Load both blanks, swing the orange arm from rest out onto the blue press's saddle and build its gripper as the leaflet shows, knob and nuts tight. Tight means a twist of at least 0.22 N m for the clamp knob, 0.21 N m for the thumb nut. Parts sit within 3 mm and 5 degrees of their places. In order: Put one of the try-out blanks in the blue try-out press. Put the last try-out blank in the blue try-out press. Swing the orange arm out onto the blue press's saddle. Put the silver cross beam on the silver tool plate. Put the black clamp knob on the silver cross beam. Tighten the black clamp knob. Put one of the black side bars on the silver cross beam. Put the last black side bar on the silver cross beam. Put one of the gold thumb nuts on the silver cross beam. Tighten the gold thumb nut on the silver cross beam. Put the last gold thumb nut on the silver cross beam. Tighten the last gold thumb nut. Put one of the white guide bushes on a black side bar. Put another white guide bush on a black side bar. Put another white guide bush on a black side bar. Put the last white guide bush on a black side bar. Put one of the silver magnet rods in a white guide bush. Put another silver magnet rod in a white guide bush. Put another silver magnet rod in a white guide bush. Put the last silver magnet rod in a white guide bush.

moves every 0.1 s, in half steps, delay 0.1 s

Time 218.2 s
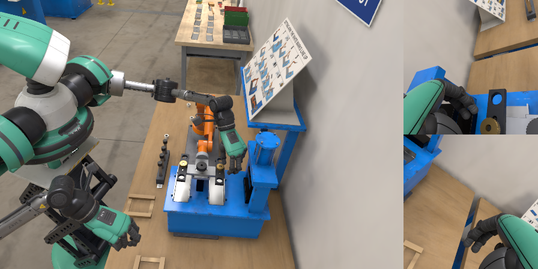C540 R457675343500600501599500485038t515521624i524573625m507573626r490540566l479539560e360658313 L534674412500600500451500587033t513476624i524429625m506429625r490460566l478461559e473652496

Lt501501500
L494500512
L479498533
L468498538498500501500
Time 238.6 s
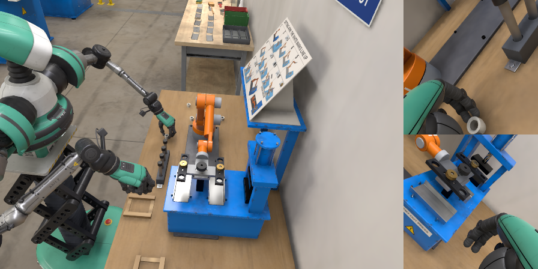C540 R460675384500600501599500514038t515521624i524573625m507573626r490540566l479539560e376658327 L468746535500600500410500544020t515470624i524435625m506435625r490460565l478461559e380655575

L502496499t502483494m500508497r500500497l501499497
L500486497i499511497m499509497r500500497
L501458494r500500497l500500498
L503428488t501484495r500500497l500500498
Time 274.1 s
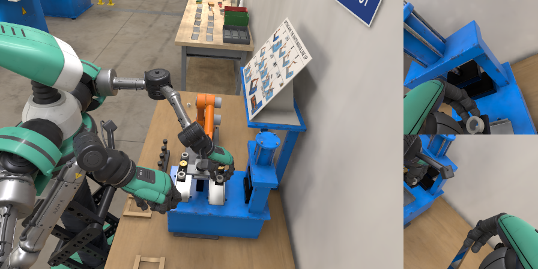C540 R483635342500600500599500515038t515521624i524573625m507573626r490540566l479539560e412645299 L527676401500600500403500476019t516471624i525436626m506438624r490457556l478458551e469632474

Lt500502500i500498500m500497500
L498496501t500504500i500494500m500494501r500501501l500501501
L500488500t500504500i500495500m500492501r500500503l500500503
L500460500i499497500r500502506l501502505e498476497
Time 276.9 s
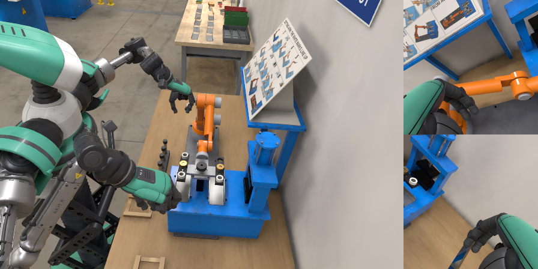C540 R482635343500600500599500515038t515521624i524573625m507573626r490540566l479539560e411645301 L490654467500600501404500473031t515476624i524430626m506430625r490460566l478461560e437627540

B491529500
B490535500
B489539500
B487543500
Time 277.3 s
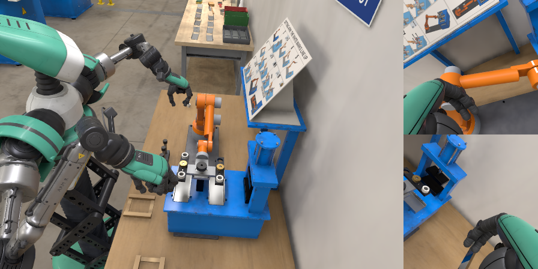C540 R479635357500600500599500515038t515521624i524573625m507573626r490540566l479539560e408645313 L487654481500600500404500472031t515476624i524430626m506430625r490460566l478461560e434627552

B486546500
B486548500
B486550500
B485550500
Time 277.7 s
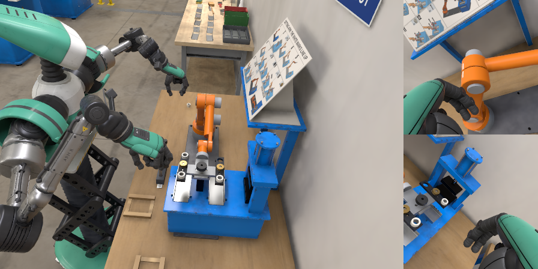C540 R475635377500600500599500515038t515521624i524573625m507573626r490540566l479539560e404645333 L482654501500600500404500472031t515476624i524430626m506430625r490460566l478461560e430627572

B486548500
B486546500
B487544500
B488540500
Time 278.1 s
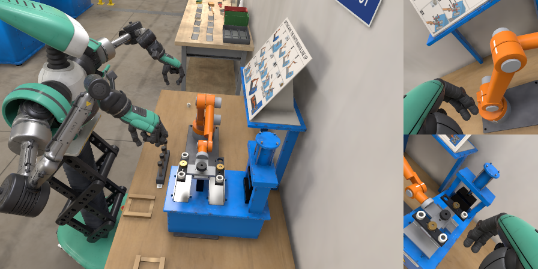C540 R469635399500600500599500515038t515521624i524573625m507573626r490540566l479539560e398645354 L477654523500600500404500472031t515476624i524430626m506430625r490460566l478461560e425627594

B490535500
B491530500
L501500494 B493524500
B495517500
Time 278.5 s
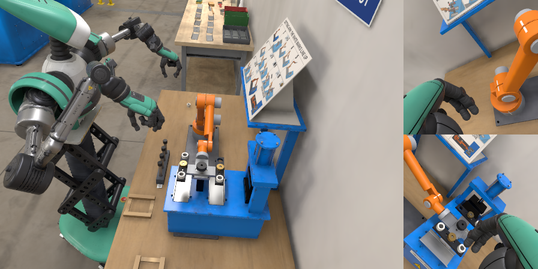C540 R466635415500600500599500515038t515521624i524573625m507573626r490540566l479539560e395645370 L473654539500600500404500473031t515476624i524430626m506430625r490460566l478461560e421627609

B497510500
hold
hold
L499518526
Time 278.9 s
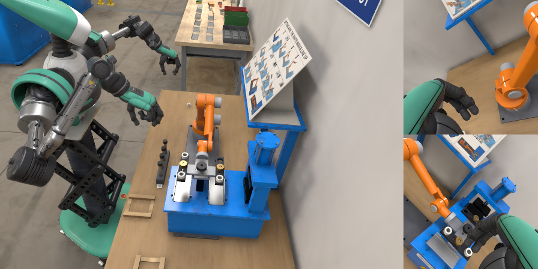C540 R464635420500600500599500515038t515521624i524573625m507573626r490540566l479539560e394645375 L472654544500600500404500472031t515476624i524430626m506430625r490460566l478461560e420628614

L496538562500498500500
L492552588
L494558596
L499562593500498500500
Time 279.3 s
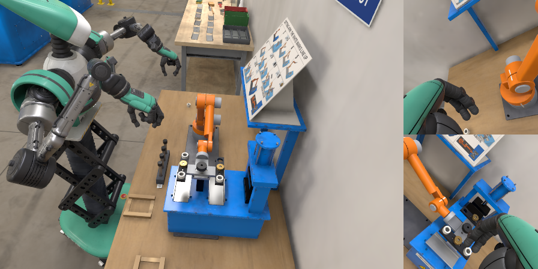C540 R465635419500600500599500515038t515521624i524573625m507573626r490540566l479539560e393645375 L472661554500600500404500472031t515476624i524430626m506430625r490460566l478461560e408632621

L504562586
L509566583502498499500
L513570582
L519574580500498500500
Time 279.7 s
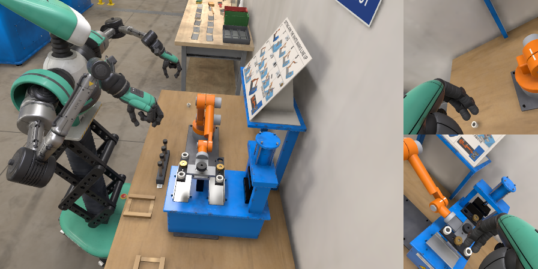C540 R464635419500600500599500515038t515521624i524573625m507573626r490540566l479539560e393645375 L472675573500600500404500471031t515476624i524430626m506430625r490460566l478461560e389636628

L525576578500496500500
L530578572
L536580566
L539582560500498497500
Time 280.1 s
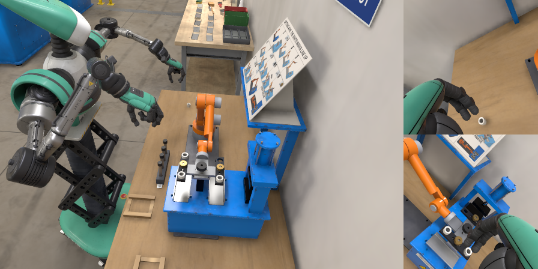C540 R464635419500600500599500515038t515521624i524573625m507573626r490540566l479539560e393645375 L478692590499600500405499469031t515476624i524430626m506430625r490460566l478461560e382637628

L543582558
L546582556502496499500
L546584553
L546584553499498498500
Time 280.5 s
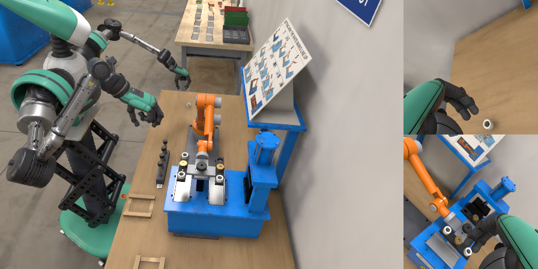C540 R464635419500600500599500515038t515521624i524573625m507573626r490540566l479539560e393645375 L487710603499600501405499468031t515476624i524430626m506430625r490460566l478461560e387639628

L544582550499498498500
L530572535
L516560515e535512490
L508534504
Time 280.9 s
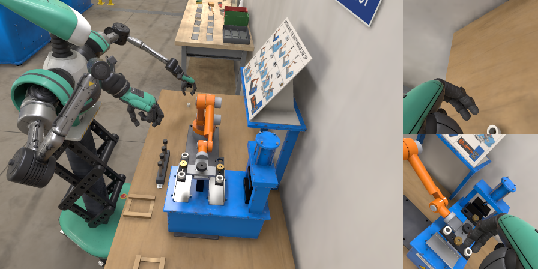C540 R465635419500600500599500515038t515521624i524573625m507573626r490540566l479539560e393645375 L495728614499600500406499467031t515476624i524430626m506430625r490460566l478461560e396644626

hold
hold
hold
L501522502
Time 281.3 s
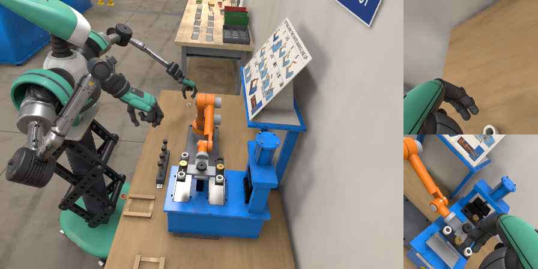C540 R464635419500600500599500515038t515521624i524573625m507573626r490540566l479539560e393644375 L496732614500600500406500467031t515476624i524430626m506430625r490460566l478461560e399644625

L501544504
L501554504502498499500
L501550502
L500540500
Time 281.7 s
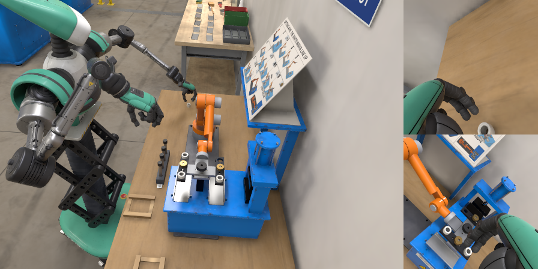C540 R465635419500600500599500515038t515521624i524573625m507573626r490540566l479539560e393644375 L496740615500600500406500466031t515476624i524430626m506430625r490460566l478461560e402647624

L498528501
L500514500
L500504500
hold
